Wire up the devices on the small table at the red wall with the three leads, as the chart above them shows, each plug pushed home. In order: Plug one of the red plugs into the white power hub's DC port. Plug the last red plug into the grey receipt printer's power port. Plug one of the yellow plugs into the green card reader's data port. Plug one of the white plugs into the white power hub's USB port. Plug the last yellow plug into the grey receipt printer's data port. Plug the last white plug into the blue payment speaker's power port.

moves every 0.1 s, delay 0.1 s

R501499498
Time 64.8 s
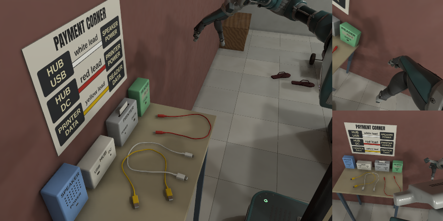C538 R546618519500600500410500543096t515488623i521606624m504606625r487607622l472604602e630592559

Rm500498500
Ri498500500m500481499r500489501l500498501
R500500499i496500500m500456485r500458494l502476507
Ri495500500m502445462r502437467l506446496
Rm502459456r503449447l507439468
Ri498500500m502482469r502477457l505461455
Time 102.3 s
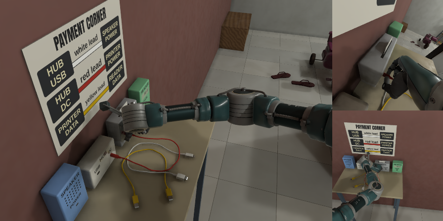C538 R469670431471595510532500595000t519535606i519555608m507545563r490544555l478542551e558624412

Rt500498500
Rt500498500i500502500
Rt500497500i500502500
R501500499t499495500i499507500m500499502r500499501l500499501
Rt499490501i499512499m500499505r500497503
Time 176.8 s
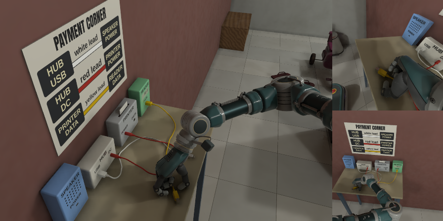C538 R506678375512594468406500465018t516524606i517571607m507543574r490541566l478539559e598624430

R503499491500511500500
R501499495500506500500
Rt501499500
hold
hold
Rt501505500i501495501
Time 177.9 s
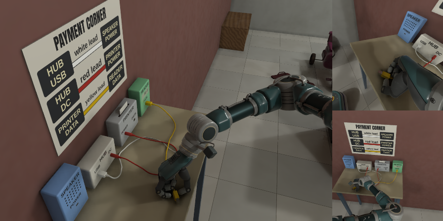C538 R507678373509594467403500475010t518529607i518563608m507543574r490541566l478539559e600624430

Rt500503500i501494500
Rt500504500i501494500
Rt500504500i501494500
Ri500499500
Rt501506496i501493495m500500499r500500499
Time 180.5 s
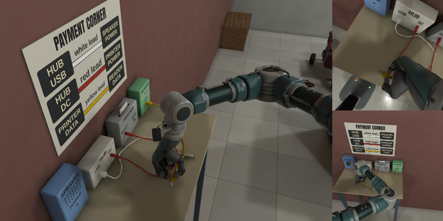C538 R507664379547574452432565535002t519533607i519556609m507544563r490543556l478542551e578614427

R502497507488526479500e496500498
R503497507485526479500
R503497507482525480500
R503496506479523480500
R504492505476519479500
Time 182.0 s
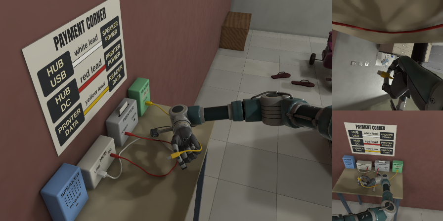C538 R509646384476441423537568437002t519533607i519556610m507545563r490543556l478542551e591634424

R498513493530491493500
R497515493533488493500
R498515493532486492500
R498514492531485491500e469477496
R497515490530486491500e466478493
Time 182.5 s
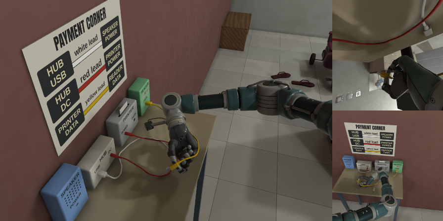C538 R508656380489493401556582488002t518533607i519556610m507545563r490543556l478542551e580622425

R496518490527486491500
R497520492521488492500
R499519495512493495500
R501515498
R501507499501500500500
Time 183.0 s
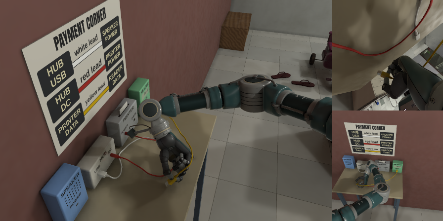C538 R507667377510530405565570529002t518533607i519556610m507545563r490543556l478542551e568618420

hold
hold
hold
hold
hold
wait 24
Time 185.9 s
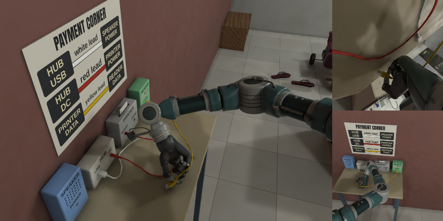C538 R507668377510530405565570529002t518533607i519556610m507545563r490543556l478542551e568619420

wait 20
Rt501517490i503484488m500499502r500500501l501499501
Rt499503496i500499495m500499506r500498506l501498505
Rt498492499i498512497m500497509r500498505l500499505
Rt499489500i498515498m499499508r500498508l500499504
Rt499488501i498515500m499500506l500499503
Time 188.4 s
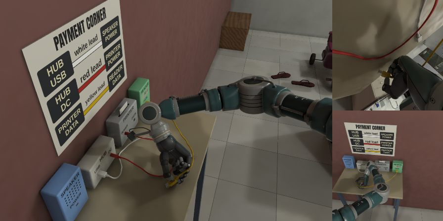C538 R507668377510530405565570529012t517528606i517566607m507543572r490540562l478540556e568619420

Rt500495500i499506500l500500502
Rt500499500i500500501l500500502
Rt500501500
Ri500499500
hold
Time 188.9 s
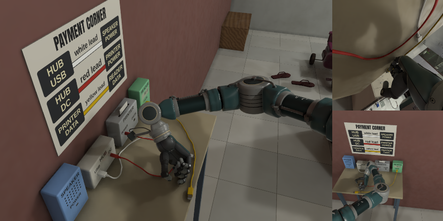C538 R507668377510530405565570529019t517523606i517571608m506543575r490540566l478540559e568619420

Rl501499501
hold
R500499503
R499498509
R497498513503497504500
R496497514505494508500
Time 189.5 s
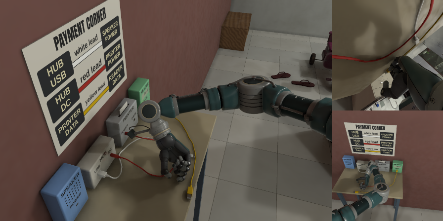C538 R506668381511532406563571531019t517523606i517571607m506544575r490540566l479539560e567618420

R496496514508490514500
R496495513512487519500
R497495511512488520500
R498496508510490518500
R499497505507494512500
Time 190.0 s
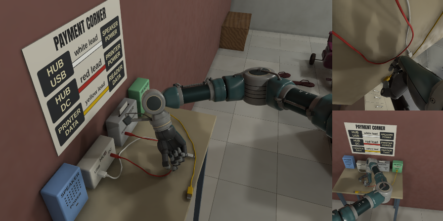C538 R505667389516553416530578555019t517523606i517571607m506544575r490540566l479539560e572612424

hold
hold
hold
hold
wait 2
R501500499
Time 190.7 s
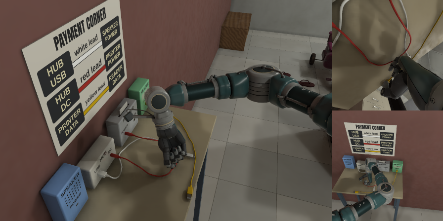C538 R504667389515555418526578557019t517523606i517571607m506544575r490540566l479539560e573612425

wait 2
R503494497504496504500t500502500i500498500e503492503
R505487496509491508500m500500499
R506483495513487511500t500501500m501500500
R507483495514484513500t500502499i500498499m500500499
R507485495514480515500t501500500i500499500m500500501
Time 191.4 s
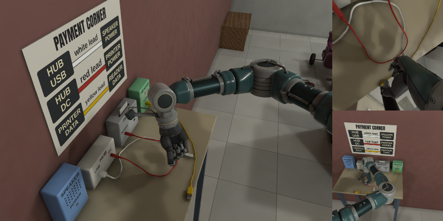C538 R506662389518569430507571570017t517525606i517569607m506543574r490540566l479539560e577606428

R508489496514478516500t500499500
R509494497512476516500t500499501i500501501
R510497497511475516500
R510499498509474516500
R511500498507473517500m500500499e531498509
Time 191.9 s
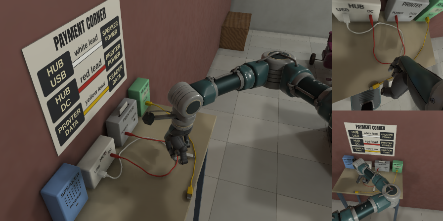C538 R511659388519588457455547576017t517525607i517569608m506543575r490540566l479539560e587603432

R511501499505474517500
R512501499504475518500
R512502499502475518500
R512502500499475518500
R511502501497477517500
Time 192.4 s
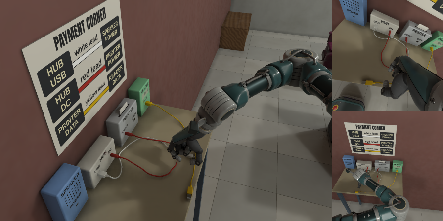C538 R517660389506596471413519545017t517525607i517569608m506543574r490540566l479539560e610604435

R509502501496481515500
R506502500497487511500
R504501500498492506500
R502500499498496503500
R501501499499498502500
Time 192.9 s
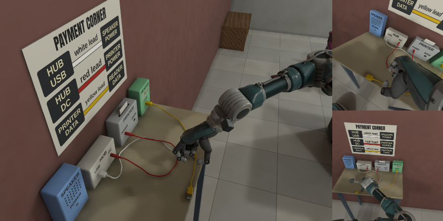C538 R520661390495594467402501519017t517525607i517569608m506543574r490540566l479539560e622605434

hold
R501500499
hold
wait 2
R500505491t500499500i500501500
R499511482
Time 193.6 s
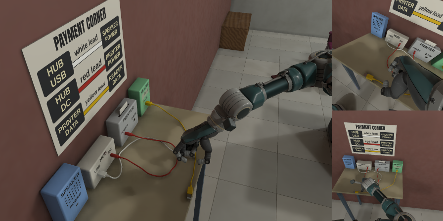C538 R520661390494594467402500518017t517525607i517569608m506543574r490540566l479539560e622605434

R497519473500501500500
R496524470e479511500
R498525477
R499523486
R501518494
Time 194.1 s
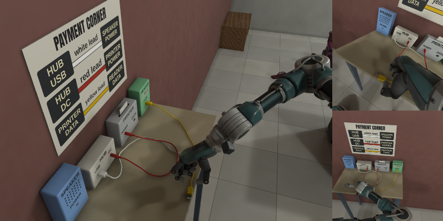C538 R518673378494594467402500518018t517524607i517570608m506543574r490540566l479539560e613611434

R501512498
R500507499
R500504498
hold
hold
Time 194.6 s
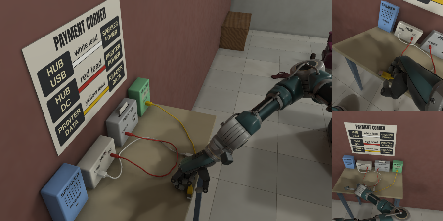C538 R518678377494594467402500518018t517524607i517570608m506543574r490540566l479539560e612613434

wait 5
R500499499
hold
hold
R500500499
hold
Rt500503500i500497500
Rt500505500i500495500
Ri500495500
Ri501495500
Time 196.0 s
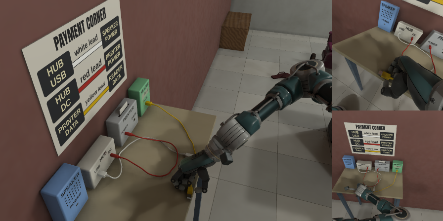C538 R518678377494594467402500518013t517527607i517567608m506543574r490540566l479539560e612613434

Ri501495500
Rt501501500i501495500
Rt500502500i500495500
Rt500504500i500495500
Ri500495500
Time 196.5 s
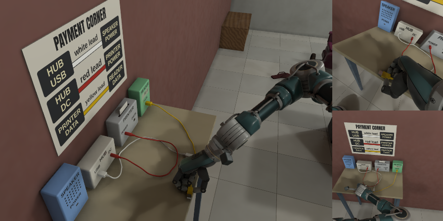C538 R518678377494594467402500518006t517530607i518560608m506543574r490540566l479539560e612613434

Rt501503498i501496498
Rt501511494i502489493m500500498r500501498l500500498
Rt502518489i504483487m500500497r500500497l500500497
Rt502520488i504481486m500500497
Rt502522487i505479485m500500497r500500497l501500497
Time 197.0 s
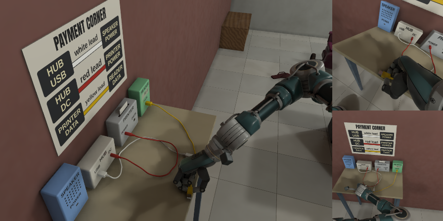C538 R518678377494594467402500518004t518532607i518559608m506543571r491540564l479539557e612613434

Rm500500497r500500497
Rm500500497l501501498
Rm500500497r500500497l500500498
R500498499
R500490500500501500500m500500497r499500497l500500498
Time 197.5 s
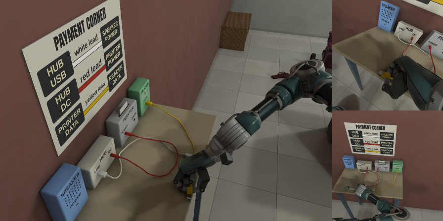C538 R518678377494594467402500518004t518532607i518559609m506543567r491540560l479539554e612613434

R500480502
R501469506500503500500
R501459511500507500500m500501498r500501499l500501499
R503454517500513499500
R504453523500519500500
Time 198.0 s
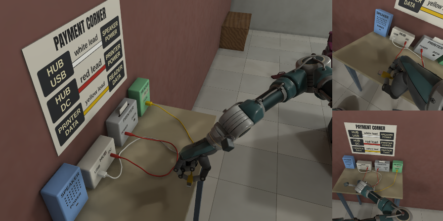C538 R518662381491594467404500527004t518532607i518559609m506544564r490540557l479540552e617606434

R505454528500525500500m500501499r500502499l500501499
R506456531500529500500
R505459534500531500500e506485500
R503463537500531499500
R499474543500531499500
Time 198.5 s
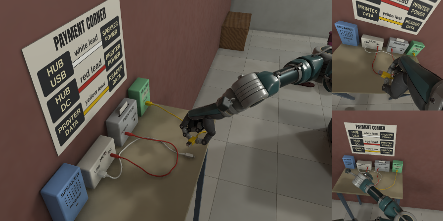C538 R520639399475594475429500571005t518532607i518559609m506545562r490542556l478541551e622599434

R494487548500531499500
R489502550501529500500
R485514550501526500500
R482523547501525499500
R478528542501525499500
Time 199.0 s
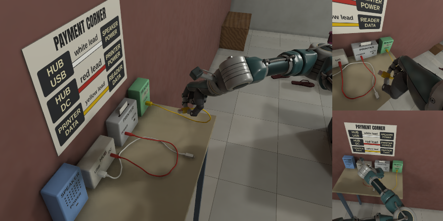C538 R515637426467594490475501597005t518532607i518559609m506545562r490542556l478541551e614601435

R472534533501525500500e460512498
R467539524501525500500e450514494
R466540515501523500500e447517490
R467540509501520500500e450518487
R471536506501515500500
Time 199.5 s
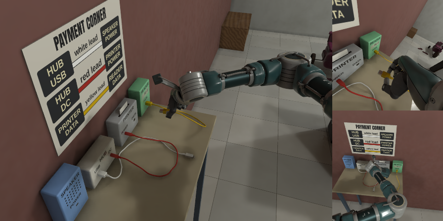C538 R499657442467594505519501598005t518532607i518559609m506545562r490542556l478541551e589608431

R476531505501511500500
R484522504501506500500
R490514502
R495507500
R497504499
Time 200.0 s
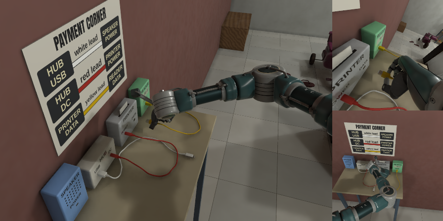C538 R489669445468594511533500594005t518532607i518559609m506545562r490542556l478541551e578614427

hold
hold
hold
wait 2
R493498501
R486498503
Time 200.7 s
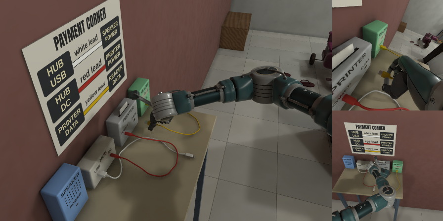C538 R488670445468594511533500595005t518532607i518559609m506545562r490542556l478541551e576614426

R483498504
R483499504
R486499504
R490499502
R493498501
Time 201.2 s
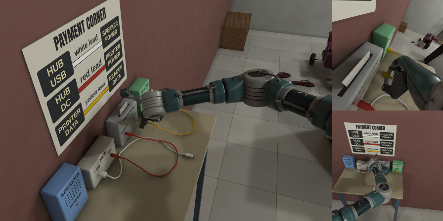C538 R479670448468594511533500595005t518532607i518559609m506545562r490542556l478541551e569614422

R495499500501500501500
R498499500e496498498
Re497498499
hold
hold
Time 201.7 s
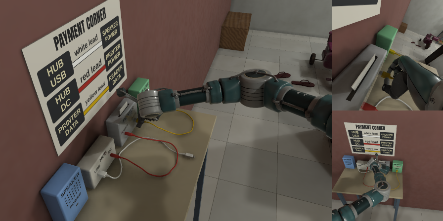C538 R477670449467594511532500595005t517532607i518559609m506545562r490542556l478541551e568614421

hold
R499499499500501500500
R496499500500503500500
R494499500500504500500
R495499500500504500500
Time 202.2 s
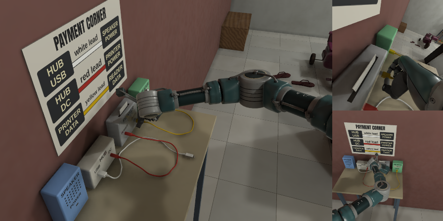C538 R477670449468594512535500594004t517533607i518559609m506545562r490542556l478541551e565614420

R495499499500504500500
R494499499500504500500
R495498498500503500500
R496498498
hold
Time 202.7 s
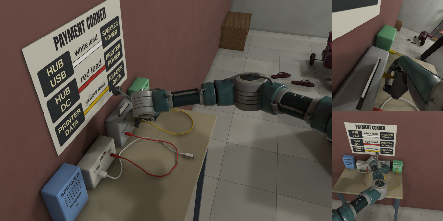C538 R475670450469594514542500591004t515533607i518559609m506545562r490542556l478541551e562614418

R497498500t505520488i505478483r499501499
hold
R498499500
R497500500
hold
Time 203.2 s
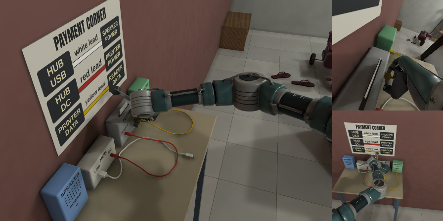C538 R475670450469594514541500591004t514533606i519559609m506545562r490543556l478541551e562614417

R497500499
R497500499
Rt506519489i505478484
R497499499
hold
R497499500
